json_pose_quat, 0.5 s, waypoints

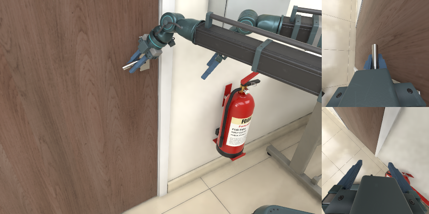R 605 -222 968, 45 -4 -89, -9 -100 0, 80. L 875 -124 993, 62 6 -78, 67 -56 49, 16. Camera 531 779 1627, 19 -74 -65, -97 -26 1
{"right": {"position": [0.605, -0.222, 0.968], "rotation": [0.012, 0.971, -0.041, 0.235], "gripper": 0.080}, "left": {"position": [0.875, -0.124, 0.993], "rotation": [0.129, 0.829, 0.453, 0.302], "gripper": 0.016}}

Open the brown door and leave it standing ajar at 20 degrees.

{"right": {"position": [0.606, -0.223, 0.968], "rotation": [0.012, 0.971, -0.041, 0.236]}, "left": {"position": [0.877, -0.123, 0.999], "rotation": [0.108, 0.831, 0.432, 0.334], "gripper": 0.000}}
